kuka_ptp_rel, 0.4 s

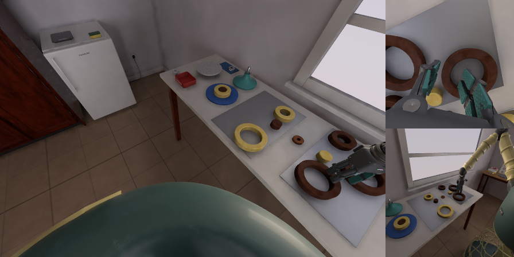R joints 154 36 2 130 -62 -38 17, 545 -354 73, 0 0 -100, -39 92 0, 52. Torso joints 580. Camera 117 34 602, 55 28 -79, 46 -89 0

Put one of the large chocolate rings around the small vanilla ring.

PTP_REL {A1 -2.65, A2 -0.24, A3 -0.25, A4 -0.54, A5 -2.01, A6 2.14, A7 1.24}
